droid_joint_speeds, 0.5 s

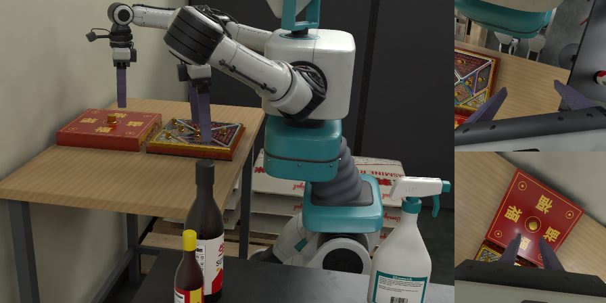R joints 100 16 -89 54 96 -97 16, 597 -132 109, 2 2 -100, 39 -92 -1, 48. L joints 130 45 -103 129 -54 85 102, 285 148 143, -8 -3 -100, -39 92 0, 128. Torso joints 263. Base. Camera 3 1379 562, 16 -92 -36, -98 -18 3

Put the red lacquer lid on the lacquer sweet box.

[-0.13, -0.25, -0.03, -0.47, -0.10, 0.10, -0.12, 0.63, 0.00, 0.00, 0.00, 0.00, 0.00, 0.00, 0.00, 0.00, 0.001, 0.000, 0.000, 0.000]
